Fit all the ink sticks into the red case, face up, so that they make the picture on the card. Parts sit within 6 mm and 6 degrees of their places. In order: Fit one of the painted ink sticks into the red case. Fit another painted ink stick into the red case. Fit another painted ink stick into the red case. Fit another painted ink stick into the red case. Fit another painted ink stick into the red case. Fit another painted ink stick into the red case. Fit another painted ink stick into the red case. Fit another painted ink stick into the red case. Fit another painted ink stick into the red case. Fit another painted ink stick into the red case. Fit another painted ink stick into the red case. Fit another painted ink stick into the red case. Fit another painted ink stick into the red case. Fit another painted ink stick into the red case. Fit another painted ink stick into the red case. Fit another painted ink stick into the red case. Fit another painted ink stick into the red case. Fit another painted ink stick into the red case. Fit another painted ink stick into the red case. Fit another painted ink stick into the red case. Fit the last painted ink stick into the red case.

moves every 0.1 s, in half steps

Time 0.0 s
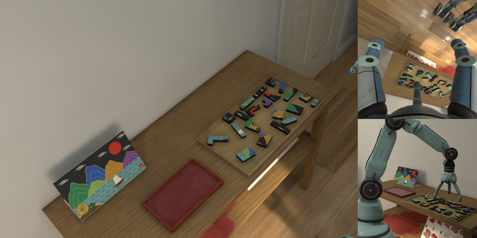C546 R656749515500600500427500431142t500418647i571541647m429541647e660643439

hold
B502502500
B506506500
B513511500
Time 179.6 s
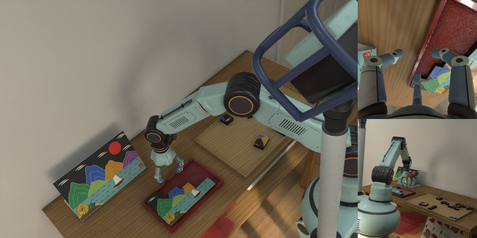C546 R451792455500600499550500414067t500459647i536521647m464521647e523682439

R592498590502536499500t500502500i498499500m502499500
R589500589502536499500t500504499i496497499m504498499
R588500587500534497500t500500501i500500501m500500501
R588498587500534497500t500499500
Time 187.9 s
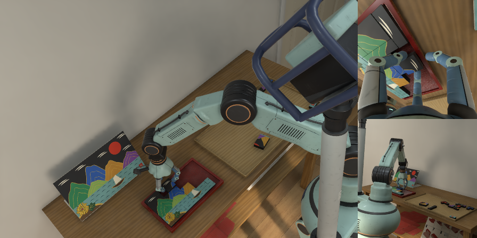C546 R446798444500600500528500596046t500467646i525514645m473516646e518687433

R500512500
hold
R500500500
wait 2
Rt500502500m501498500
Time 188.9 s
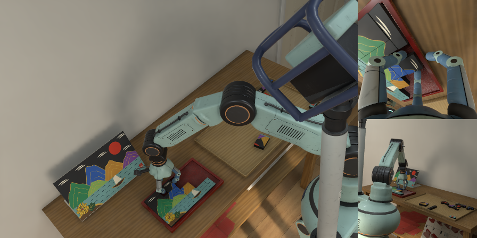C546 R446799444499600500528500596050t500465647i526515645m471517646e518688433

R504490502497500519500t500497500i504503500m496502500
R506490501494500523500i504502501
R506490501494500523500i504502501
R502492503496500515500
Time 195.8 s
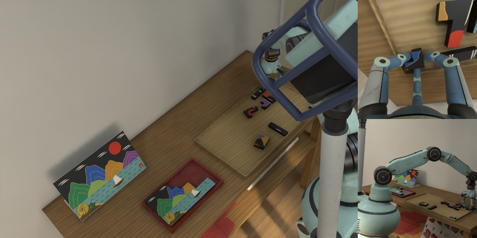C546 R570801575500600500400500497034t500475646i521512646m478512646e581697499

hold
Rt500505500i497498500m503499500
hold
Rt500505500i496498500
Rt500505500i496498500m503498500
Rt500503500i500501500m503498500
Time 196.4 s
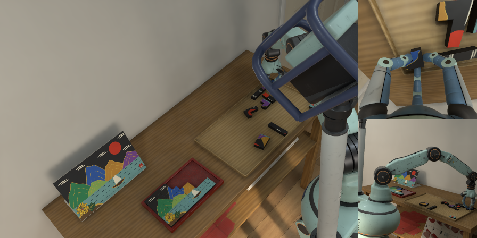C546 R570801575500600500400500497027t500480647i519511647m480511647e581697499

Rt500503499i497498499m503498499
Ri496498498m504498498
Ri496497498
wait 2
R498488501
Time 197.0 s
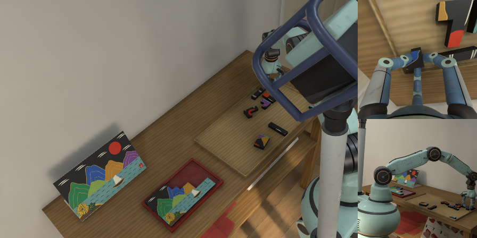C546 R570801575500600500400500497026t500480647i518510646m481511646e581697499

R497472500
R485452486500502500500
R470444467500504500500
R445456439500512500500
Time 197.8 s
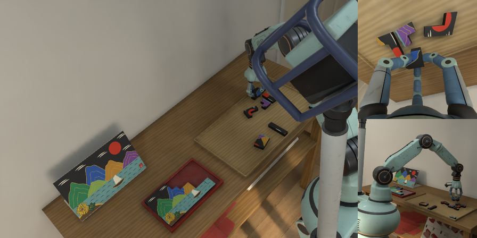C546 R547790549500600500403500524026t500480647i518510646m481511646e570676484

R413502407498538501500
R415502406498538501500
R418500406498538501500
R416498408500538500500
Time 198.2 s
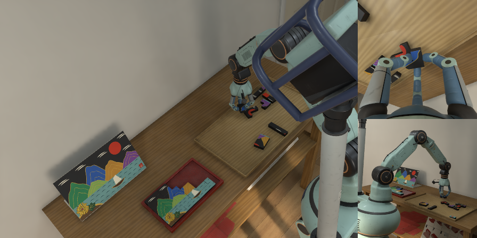C546 R528790529500600501414500551026t500480647i518510646m481511646e561669474

R414496411500536500500
R412496413498536501500
R413494410498538501500
R413498407498540501500
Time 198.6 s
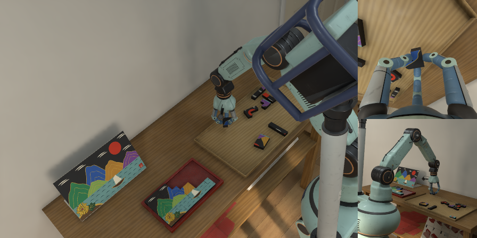C546 R509789509500600501431500573026t500480647i518510646m481511646e553666464

R415502406498538501500
R415502406498538501500
R414500409498538501500
R413500410498538501500
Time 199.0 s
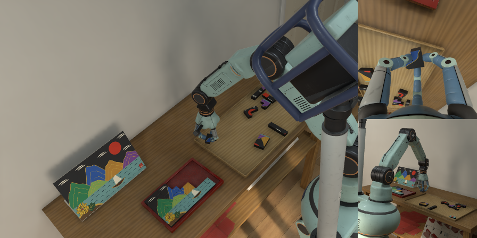C546 R491790488501600500455500589026t500480647i518510646m481511646e544667455

R410500409498538501500
R410498409498538501500
R410498407500538503500
R415500410501534502500t500503498m502498499
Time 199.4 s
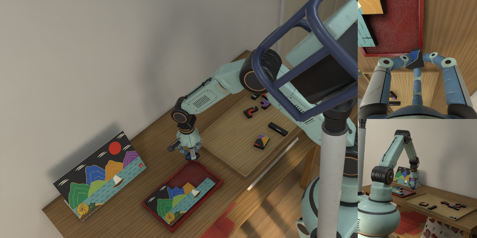C546 R471789468500600501482499598026t500480647i518510646m481511646e535670446

R423500417500530500500
R431504426498524501500
R439508438498516501500
R453512450
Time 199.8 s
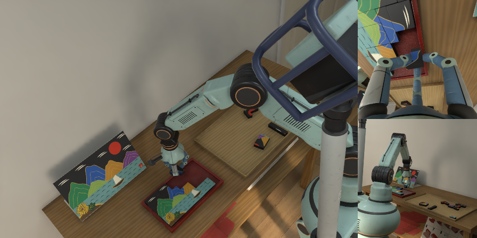C546 R457791452501600500497500600026t500480646i518510646m481511646e526676438

R464516462
R477516474500500503500
R491514487
R497508495
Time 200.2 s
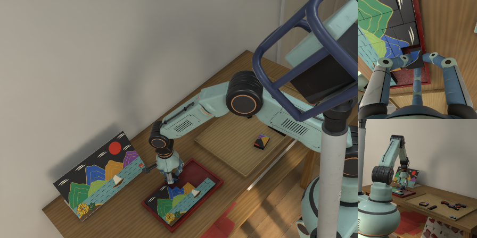C546 R453794447500600500498500600026t500480646i518510646m481511646e523680435

hold
hold
hold
R500502500503500500500
R502508499
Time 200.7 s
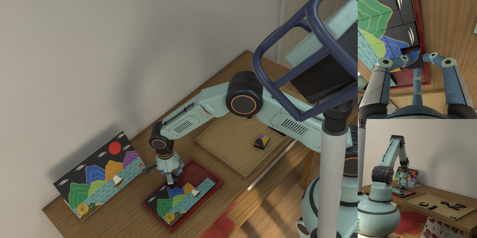C546 R453794447500600501497499600026t500480646i518510646m481511646e522681435

R500514497
R500516500
R500516500
R500516500i497498499m503499499
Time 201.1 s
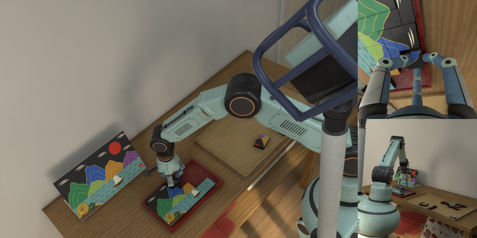C546 R453798447500600501497499600026t500480646i518510646m481511646e521682435

R499510498
R499502498
hold
R499500498
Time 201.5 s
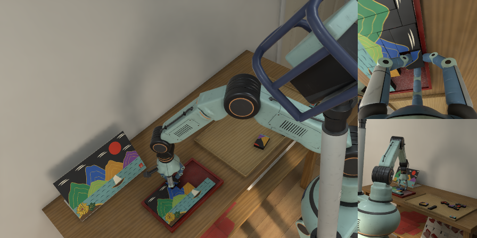C546 R453799447500600501498499600026t500480646i518510646m481511646e521683435

hold
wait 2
Rt500501499i498499499m502499499
Rt500500501i499500500m501500500
Rt500498500i502501500m498501500
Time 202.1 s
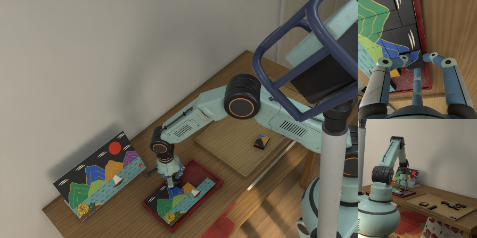C546 R453799447500600501497499600027t500480646i518511646m481511646e521683435

Rt500496500i504502500m496502500
Rm497502500
hold
Rt500498500m501500500
Rt500499500m501500500
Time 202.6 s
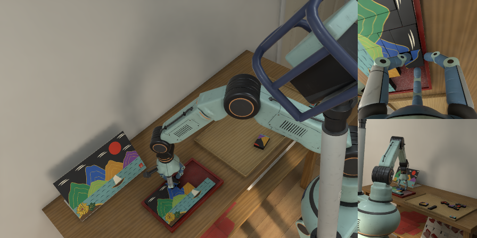C546 R452799447500600501497499600034t500476646i522512646m478513646e521683435

R498498501497502492500
R495494503488502479500
R493494505481500469500m499500500
R492492503480500468500t500499500
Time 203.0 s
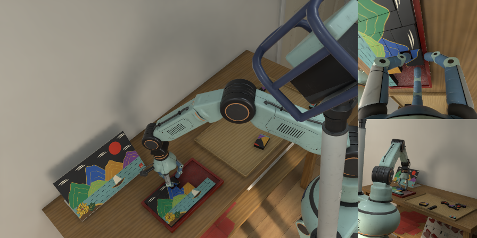C546 R452797447513599494499506600034t500475646i522513646m479513646e517691437

R498494504484500474500
R506498508
R512500506498500497500
R512498496
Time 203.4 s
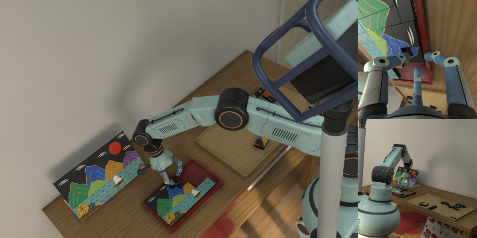C546 R453797448524596487500514599036t500474646i522513646m478513646e514698439

R514500488
R514502485
R513500484
R511498485
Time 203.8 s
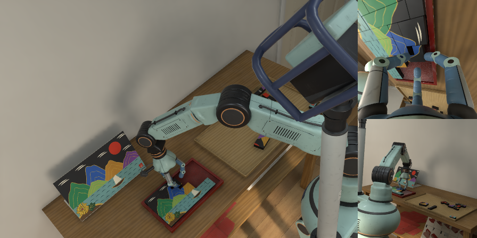C546 R456797445524596487500514599036t500474646i522513646m478513646e516695438

R510500486
R506500491
R502498496
R500496500
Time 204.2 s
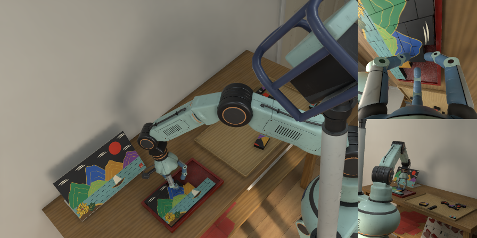C546 R457796443524596487500513599036t500474646i522513646m478513646e516693437

R500492503
R498488504
R497488502
hold
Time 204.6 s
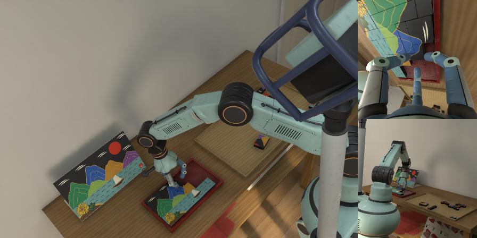C546 R457794444524596487500514599036t500474646i522513646m478513646e517692437

hold
hold
R505492504t500501499i497499499m502499499
R516482509t500502500i496498499m504498499
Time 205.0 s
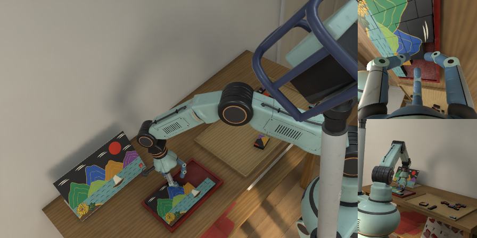C546 R457793444524596487500514599035t500474646i522512646m478513646e517691437

R540482523t500501500i498499500m501499500
R567490536500502500500t500502500i498499499m502498499
R587496551503506500500t500499501i502501501m498501501
R601500561504510502500t500500501m499501501
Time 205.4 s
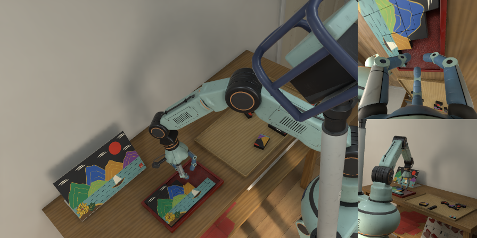C546 R471791452523596487502513599030t500476646i519511645m480511645e524680441

R608498564507514503500
R611496564507516503500
R612498563507516503500
R614500562507516503500
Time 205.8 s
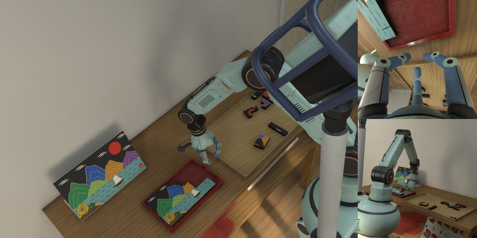C546 R494791466519598489513509599033t500476647i521512646m479513647e538668448

R611498561507516503500
R608498561507516503500
R608498561507516503500
R610496563507516503500
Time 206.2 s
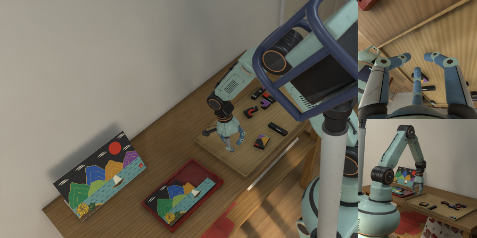C546 R519791479514599491525505597033t500476647i521512646m479513647e552660453

R608498564507516503500
R610500563507516503500
R606500560507516503500
R607498559507516503500
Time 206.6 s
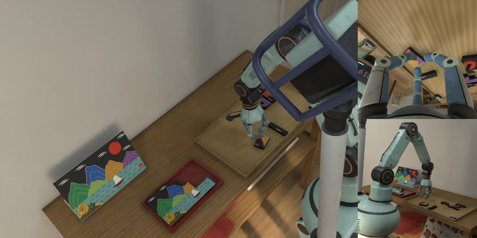C546 R542790493510599494537502593033t500476647i521512646m479513647e564656458

R611500561505516504500
R613502565505516504500
R612504566505516504500
R608504564505516504500
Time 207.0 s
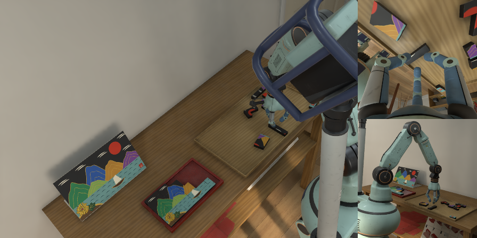C546 R566791507505600496548501588033t500476647i521512646m479513647e576655464

R609502565505516504500
R612502566504516502500
R611502564504516502500
R603502560504514502500
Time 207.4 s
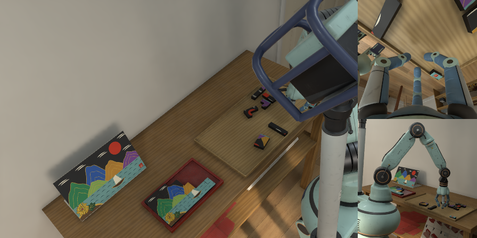C546 R590791521501600498558501581033t500476647i521512646m479513647e588658471

R592504551504510502500
R576506542503506500500
R556514532
R540522523
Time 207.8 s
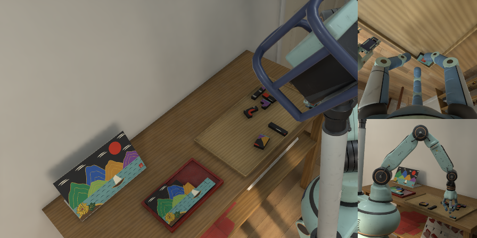C546 R607793530500600500562500578033t500476647i521512646m479513647e596662477

R525522514
R511516509
hold
R500502500
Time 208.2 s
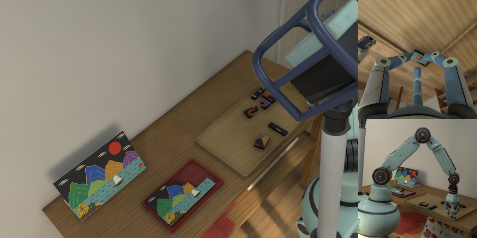C546 R611796532500600500562500578033t500476647i521512646m479513647e598665480

hold
hold
R500508500501502502500
R497516500
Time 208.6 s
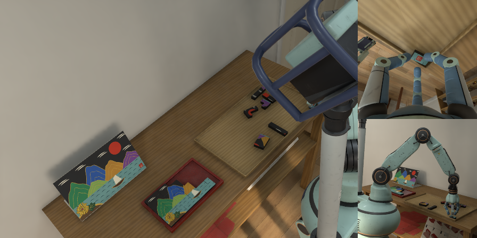C546 R610797532500600500563500578033t500476647i521512646m479513647e598665481

R497516500
R498510501
R496504505
R493502507
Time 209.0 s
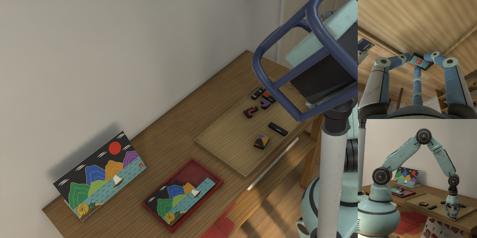C546 R610799533500600500563500578033t500476647i521512646m479513647e598667482

R491500509
R490500510
R491500511
R492502510
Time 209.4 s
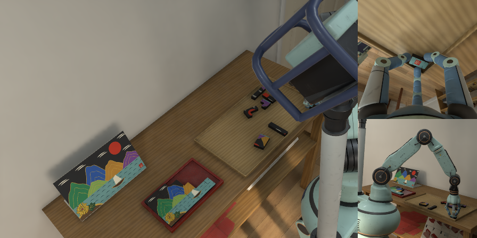C546 R608799535500600500563500578033t500476647i521512646m479513647e597667483

R496506505
R500512503
R500510503
hold
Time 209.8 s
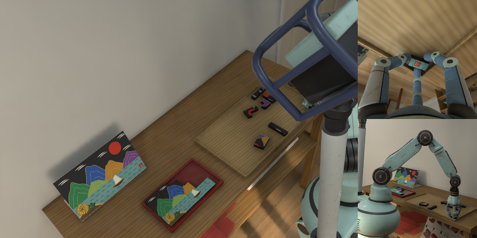C546 R607801536500600500563500578033t500476647i521512646m479513647e597669484

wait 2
Rt500506500i496498500m504497500
hold
Rt500506500m504497500
Rt500506500i496497500m505497500
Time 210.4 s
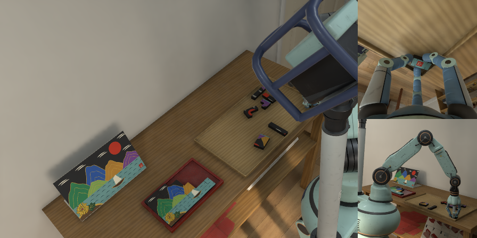C546 R607801536500600500563500578025t500481647i518511647m482510647e597669484

Rt500501500i496497500m501500500
Rt500502499i498499499m503499499
R500502500t500503498i496498498m505497497
Ri496499498
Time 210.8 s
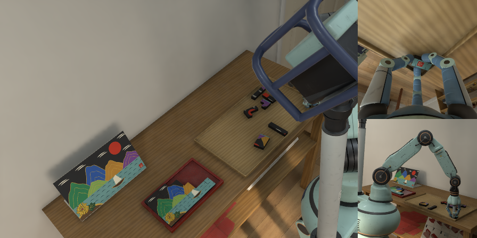C546 R607801536500600500563500578022t500483647i517509647m482510647e597669484

Ri496499498
hold
hold
R500486500
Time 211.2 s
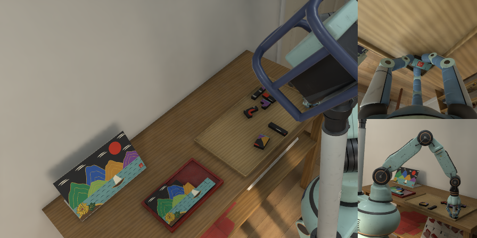C546 R607801536500600500563500578022t500483646i517509646m483510646e597669484

R498470497
R485452489500498500500
R464442476499494498500
R435458455499486498500
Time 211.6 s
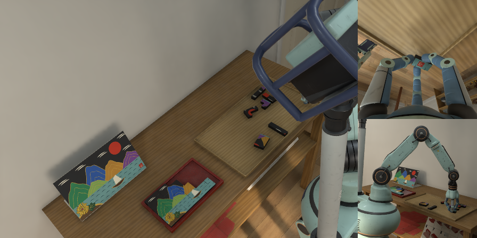C546 R602791532500600501560499580021t500484646i517509646m483509646e595662478

R411482435500474500500
R400496426498468501500
R397500426498464501500
R394500425498462501500
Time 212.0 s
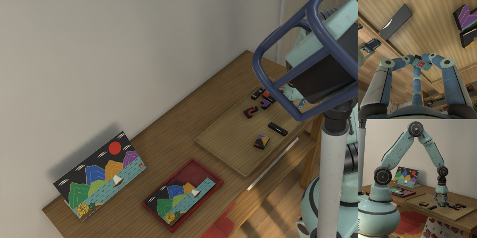C546 R580790516501600501539499592021t500484646i517509646m483509646e585656468

R391500425498462501500m505499498
R390500423498462501500
R393500424498462501500i496498498
R396500424498462501500
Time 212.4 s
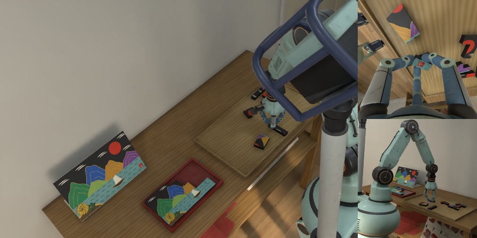C546 R557790499501600501511499599021t500484646i517509646m483509646e574652459

R397500426500464503500
R395498427500464503500m504499499
R395498427498462501500
R394498428498462501500i496499499
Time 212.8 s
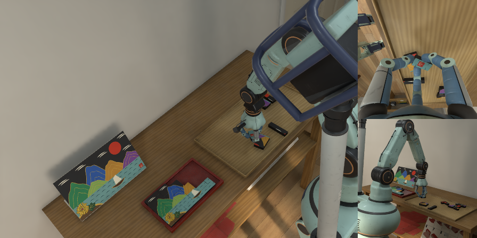C546 R534789483501600501483499598021t500484646i517509646m483509646e565651451

R394502428498462501500
R392504426498462501500
R394504428497462502500
R397502430497464502500
